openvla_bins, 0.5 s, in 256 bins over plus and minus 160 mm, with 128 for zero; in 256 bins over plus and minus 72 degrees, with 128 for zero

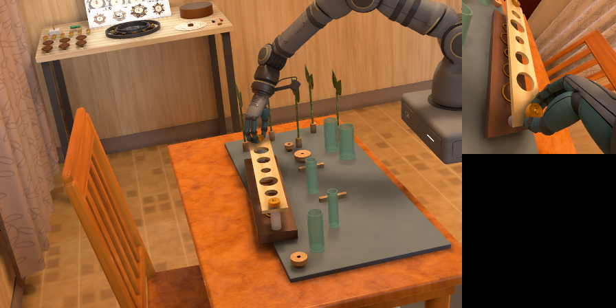R 75 -46 1771, 11 90 43, -62 40 -67, 22, tips 13 21 105, 17 55 106, 4 55 105. Base. Camera 845, -11 -89 -43

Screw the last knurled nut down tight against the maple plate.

128 128 127 131 152 140 20 128 128 128 128 128 128 128 128 128 128 128 128
